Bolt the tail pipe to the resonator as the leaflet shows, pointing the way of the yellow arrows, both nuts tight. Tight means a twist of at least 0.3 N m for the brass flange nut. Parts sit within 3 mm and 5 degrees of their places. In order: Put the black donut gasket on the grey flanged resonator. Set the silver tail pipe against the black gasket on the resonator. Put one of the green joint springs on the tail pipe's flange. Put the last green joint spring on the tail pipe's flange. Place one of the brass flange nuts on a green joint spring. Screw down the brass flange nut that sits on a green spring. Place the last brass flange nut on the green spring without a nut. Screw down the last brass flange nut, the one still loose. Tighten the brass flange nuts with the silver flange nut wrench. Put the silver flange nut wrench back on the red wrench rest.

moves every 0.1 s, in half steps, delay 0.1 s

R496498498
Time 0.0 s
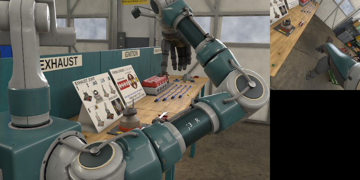C512 R531523453500600500548500588096t515488623i521606624m504606625r487607622l472604602e559529385

R496498500
R493500505503500499500
R488500514504498500500
R481500524508498502500
R474498532511496501500
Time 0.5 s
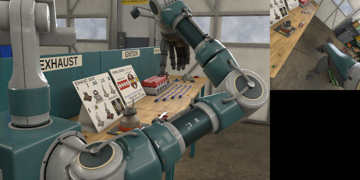C512 R530523455500600502547499588096t515488623i521606624m504606625r487607622l472604602e559530386

R465500540515496501500e493502512
R459500548519494503500e493500514
R450498557520492504500e490504519
R441498564525490504500e486506527
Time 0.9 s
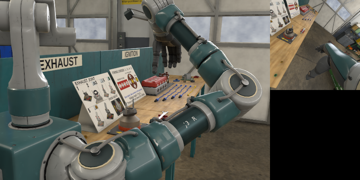C512 R523522464497599513544490589096t515488623i521606624m504606625r487607622l472604602e557530389

R431498570527488505500e485508528
R420496571529486509500e484508530
R408494571531482510500e480508534
R397494570535480511500e479512536
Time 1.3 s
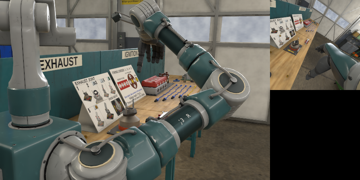C512 R509522479491595530537475589096t515488623i521606624m504606625r487607622l472604602e553530395

R385494568535476514500e476514537
R375492561535470514500e472514540
R367490552536466512500e471514539
R360486542539462512500e471518539
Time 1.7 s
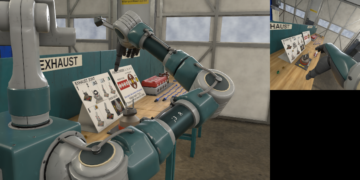C512 R485520493476584548524457587096t515488623i521606624m504606625r487607622l472604602e548532402

R358486529541458508500e471520537
R361486515543454500500e473520533
R372486503549452489500e476520528
R387484492560452475500e481522524
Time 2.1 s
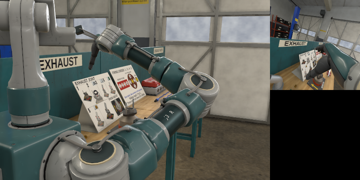C512 R457517499458568560500434575096t515488623i521606624m504606625r487607622l472604602e542535410

R407486483572454459500e489522517
R429488476585460441500
R453492473599468428500
R470496471607476421500
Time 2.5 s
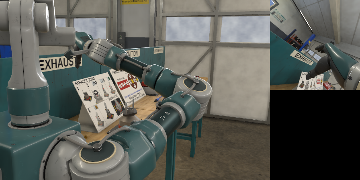C512 R441513497455551573464414537096t515488623i521606624m504606625r487607622l472604602e539538413

R482500470608482419500
R483504468610486420500
R480508465613488419500
R472518458616486421500e507502495
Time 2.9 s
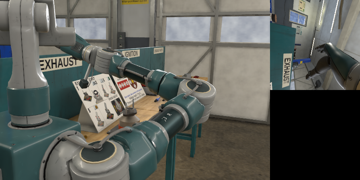C512 R436511490460503592418454466096t515488623i521606624m504606625r487607622l472604602e541539412

R463524451620482418500e503490495
R453534444623474418500e493482501
R445552442623468413500
R444566443619462411500
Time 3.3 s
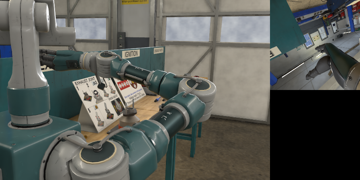C512 R429514481441464572419530450096t515488623i521606624m504606625r487607622l472604602e541538411

R451578452612458412500
R463588463602454414500
R477592474593454413500e458458512
R495592488584454413500e456458511
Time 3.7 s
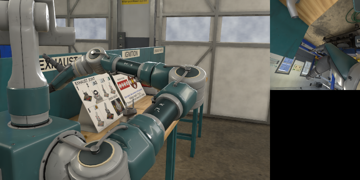C512 R418533468403479514478597494096t515488623i521606624m504606625r487607622l472604602e536530413

R511586501574456415500e455456508
R527576512564456416500e453458507
R539564521555460416500e454462505
R550550526549464420500e456464502
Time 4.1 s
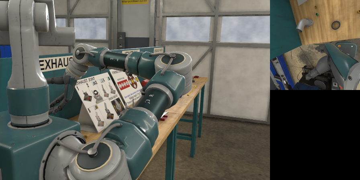C512 R422552468408537486528585545096t515488623i521606624m504606625r487607622l472604602e527522414

R555536529543468423500e459466501
R558522531536472428500e462470500
R558510531529476432500e463474501
R555500529524480438500e467476498
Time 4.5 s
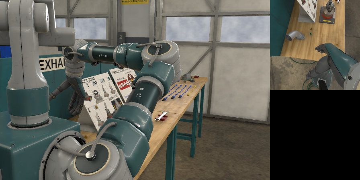C512 R433560473439578486548551571096t515488623i521606624m504606625r487607622l472604602e519515415

R550492524521484443500e470480500
R545488522517488450500e476484499
R538484518513492457500e478488500
R533484515510494464500e480490499
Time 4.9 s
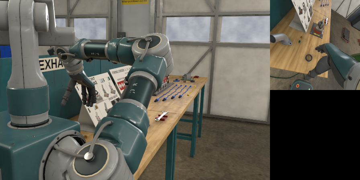C512 R447560480480598495553515583096t515488623i521606624m504606625r487607622l472604602e513510414

R525484509508496472500e485490499
R518488505507498479500e489492499
R510492503505498487500e493496501
R506496501
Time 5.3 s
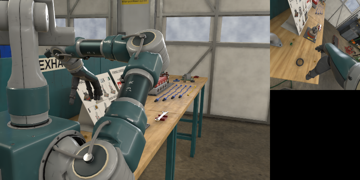C512 R453557482498600500552501585096t515488623i521606624m504606625r487607622l472604602e510508414

hold
R499498497500500500500
hold
R496500498
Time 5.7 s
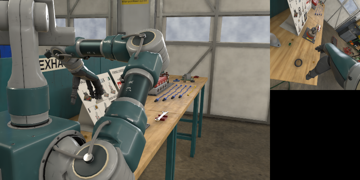C512 R453556483500600500552500585096t515488623i521606624m504606625r487607622l472604602e510508414

hold
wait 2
R497500496
hold
hold
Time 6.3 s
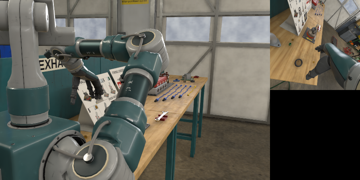C512 R453557483500600500552500585096t515488623i521606624m504606625r487607622l472604602e509508414

hold
Rm500499500
Ri498500500m500485500r500492501l500498501
Ri496500500m500453485r500462496l502480507
Ri495500500m501444465r502437471l505448498
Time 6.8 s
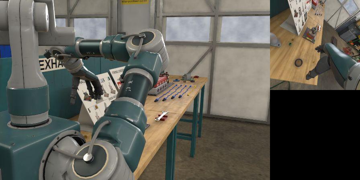C512 R453557483500600500552500585096t515488623i520606624m504598625r488602622l472603603e509508414

Ri496500500m502456453r502445450l507437471
Rm502481463r502471450l505457452
Rr501494474l503484462
Rm501499494
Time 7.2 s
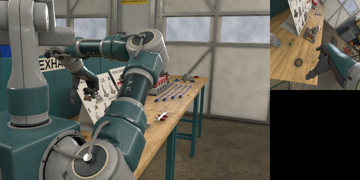C512 R453557483500600500552500585072t515488623i516605624m506544578r489540572l479538570e509508414

Rr501500498l500501495
R498512499t500505501i500490501r500501496l500501496
R496538498t500511502i500484502
R498574499t500511501i500484501r500500498e515550528
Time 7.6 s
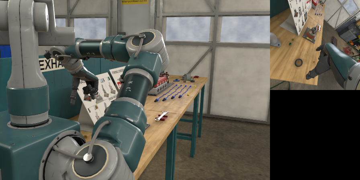C512 R453558483500600500552500585067t515490624i515600625m507544575r490540567l478539560e510508414

R502606501t500513500i500487500e523580542
R502630501t500510500i500489500e526604550
R499642497t500511500i500488500e522616548
R497642494t500512500i500488500e518630543
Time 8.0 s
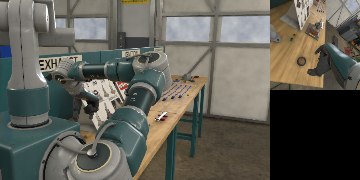C512 R453580483499600500552500585043t515505624i515582625m507544575r490540566l479539560e513522421

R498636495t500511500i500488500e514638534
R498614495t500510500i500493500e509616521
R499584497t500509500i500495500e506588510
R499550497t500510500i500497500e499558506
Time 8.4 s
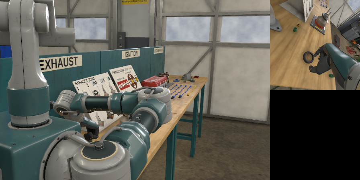C512 R453606482500600500552500585024t515518625i516570626m507544575r490540566l479539560e517547428

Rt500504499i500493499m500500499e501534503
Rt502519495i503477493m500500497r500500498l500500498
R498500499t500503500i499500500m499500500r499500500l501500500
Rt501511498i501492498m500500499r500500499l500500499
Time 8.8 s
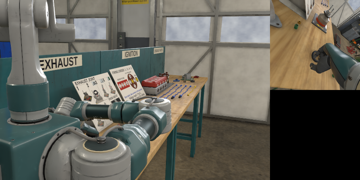C512 R453610482500600500552500585004t516531623i517555622m507544573r490540565l478539559e517555428

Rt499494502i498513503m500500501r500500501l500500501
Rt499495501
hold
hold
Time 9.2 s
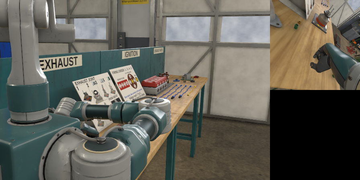C512 R453610482500600500552500585011t515529624i515565625m506544574r490540566l478539559e517555428

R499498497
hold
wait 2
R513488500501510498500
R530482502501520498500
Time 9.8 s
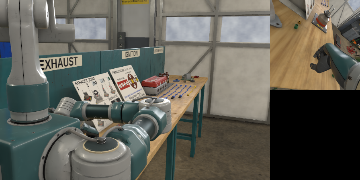C512 R453610482500600500552500585014t515527624i515566625m506544574r490540566l478539559e517555428

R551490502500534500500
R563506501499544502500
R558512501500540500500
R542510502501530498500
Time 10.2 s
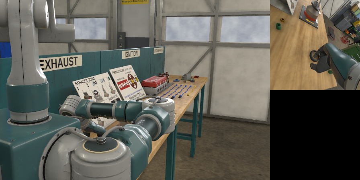C512 R464609483499600500572500570014t515527624i515567625m506544574r490540566l478539559e520555427

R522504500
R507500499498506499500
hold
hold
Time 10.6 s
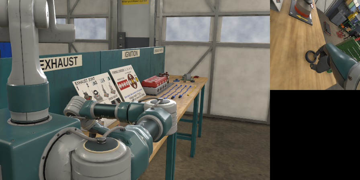C512 R468610483500600500578500562014t515527624i515567625m506544574r490540566l478539559e521555427

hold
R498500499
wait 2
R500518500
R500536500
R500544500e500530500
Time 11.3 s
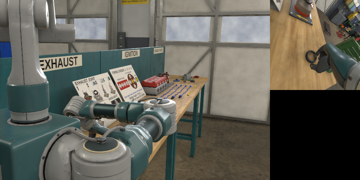C512 R468611484500600500578500563014t515527624i515567625m506544574r490540566l478539559e521556427

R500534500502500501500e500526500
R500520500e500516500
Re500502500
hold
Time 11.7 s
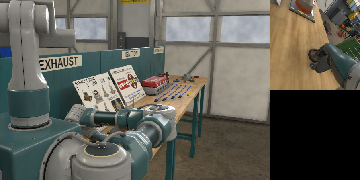C512 R468618484500600500578500562014t515527624i515567625m506544574r490540566l478539559e521560427

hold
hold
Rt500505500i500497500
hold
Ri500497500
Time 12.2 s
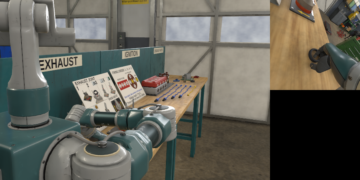C512 R468618484500600500578500562013t515527624i515566625m506544574r490540566l478539559e521560427

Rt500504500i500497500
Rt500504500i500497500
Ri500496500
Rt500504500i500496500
